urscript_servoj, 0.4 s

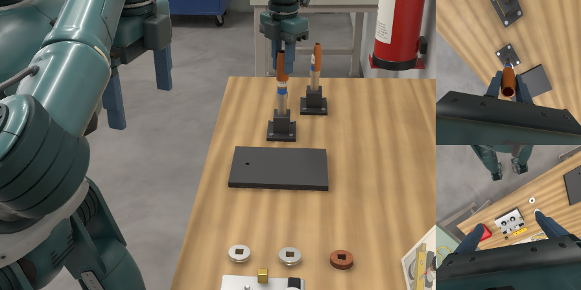R joints 103 18 -60 115 -63 114 -74, 285 -44 372, 0 0 -100, 0 100 0, 110. L joints 43 112 -56 105 103 -76 -121, 278 559 178, 0 0 -100, 89 -46 0, 28. Torso joints 448. Base. Camera 667 -611 695, -38 78 -51, 91 41 -4
servoj([1.7952, 0.3190, -1.0508, 1.9990, -1.0935, 1.9902, -1.2994]) # right
rq_move(0) # right
servoj([0.7536, 1.9595, -0.9802, 1.8389, 1.7976, -1.3246, -2.1127]) # left
rq_move(190) # left
set_torso([0.448])
set_base([0.000, 0.000, 0.0000])

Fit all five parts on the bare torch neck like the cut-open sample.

servoj([0.7495, 1.9571, -0.9973, 1.8439, 1.7910, -1.3024, -2.1093]) # left
rq_move(254) # left
set_base([0.000, 0.000, 0.0001])
